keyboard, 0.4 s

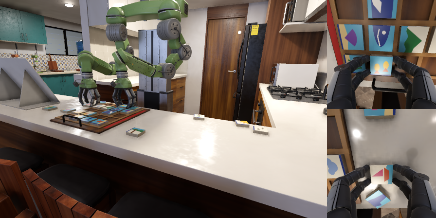R -428 250 1011, 0 100 0, -90 0 44, 51, tips 18 -33 147, 18 34 146, -18 34 147, -18 -34 147. L -208 236 944, 5 100 -2, -90 6 44, 49, tips 18 32 146, 18 -34 146, -18 -34 147, -18 31 146. Base. Camera 1225, 1 26 97, 100 -2 0

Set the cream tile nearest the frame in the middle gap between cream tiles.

R> x19 thumb 0 12 -3 index 0 -17 -4 middle 0 -18 -4 ring 0 18 -4 L> z2 thumb 0 1 0 index 0 -1 0 middle 0 -2 0 ring 0 3 1
